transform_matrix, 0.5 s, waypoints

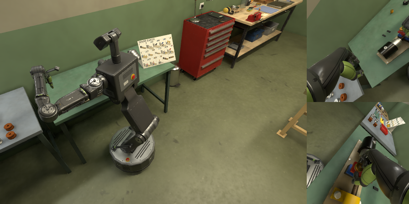R 327 -12 933, -1 -1 -100, 34 94 -1, 18, tips 17 23 107, 17 70 108, 7 44 75, -10 40 66, -22 39 60. L 397 321 1156, 0 0 -100, -87 50 0, 13, tips 15 -27 124, 15 -67 125, 6 -43 74, -10 -40 66, -21 -39 59. Base. Camera -753 789 1980, 36 -60 -71, -86 -52 0
right matrix: -0.942 0.335 -0.009 0.327 0.336 0.942 -0.012 -0.012 0.004 -0.014 -1.000 0.933; gripper: 0.018; thumb: 0.017 0.023 0.107; index: 0.017 0.070 0.108; middle: 0.007 0.044 0.075; ring: -0.010 0.040 0.066; little: -0.022 0.039 0.060
left matrix: -0.495 -0.869 0.002 0.397 -0.869 0.495 -0.003 0.321 0.002 -0.003 -1.000 1.156; gripper: 0.013; thumb: 0.015 -0.027 0.124; index: 0.015 -0.067 0.125; middle: 0.006 -0.043 0.074; ring: -0.010 -0.040 0.066; little: -0.021 -0.039 0.059
base: 0.000 0.000 0.000

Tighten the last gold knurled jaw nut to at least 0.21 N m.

right matrix: -0.937 0.348 -0.010 0.328 0.348 0.937 -0.009 -0.011 0.007 -0.012 -1.000 0.932; gripper: 0.000; thumb: 0.018 0.037 0.102; index: 0.020 0.055 0.102; middle: 0.007 0.044 0.072; ring: -0.010 0.040 0.063; little: -0.021 0.039 0.058
left matrix: -0.495 -0.869 0.003 0.398 -0.869 0.495 -0.004 0.321 0.002 -0.005 -1.000 1.156; index: 0.015 -0.067 0.126; ring: -0.010 -0.041 0.065
